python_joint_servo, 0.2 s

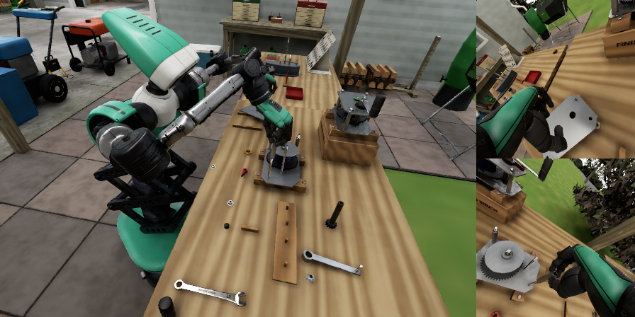R joints 129 35 -78 97 -102 94 -120, 576 -78 1046, 0 0 -100, 100 0 0, 6, tips 15 37 123, 24 60 125, 6 56 125, -10 43 56, -22 42 51. L joints 160 84 -114 130 73 -116 94, 432 382 969, 0 0 -100, -49 -87 0, 25, tips 17 -19 106, 16 -75 107, 6 -44 75, -10 -40 66, -22 -39 60. Torso joints 115. Base. Camera 662 -687 1447, -24 74 -62, 93 35 5
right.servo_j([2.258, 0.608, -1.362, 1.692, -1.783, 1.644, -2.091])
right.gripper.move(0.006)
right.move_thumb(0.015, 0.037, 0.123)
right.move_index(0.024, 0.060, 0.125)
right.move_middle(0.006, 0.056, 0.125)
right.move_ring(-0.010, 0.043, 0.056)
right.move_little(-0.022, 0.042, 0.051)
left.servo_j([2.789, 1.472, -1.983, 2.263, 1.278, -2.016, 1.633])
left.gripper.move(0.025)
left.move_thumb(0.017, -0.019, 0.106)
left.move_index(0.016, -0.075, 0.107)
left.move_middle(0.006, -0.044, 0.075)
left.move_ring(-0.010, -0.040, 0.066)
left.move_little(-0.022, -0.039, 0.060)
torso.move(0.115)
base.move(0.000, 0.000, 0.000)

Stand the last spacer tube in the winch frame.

right.servo_j([2.251, 0.612, -1.366, 1.702, -1.789, 1.638, -2.085])
right.gripper.move(0.000)
right.move_thumb(0.018, 0.048, 0.119)
right.move_index(0.022, 0.051, 0.122)
right.move_middle(0.006, 0.054, 0.124)
right.move_ring(-0.011, 0.042, 0.056)
left.move_thumb(0.017, -0.020, 0.106)
left.move_index(0.016, -0.075, 0.108)
left.move_middle(0.006, -0.043, 0.074)
left.move_little(-0.021, -0.039, 0.060)
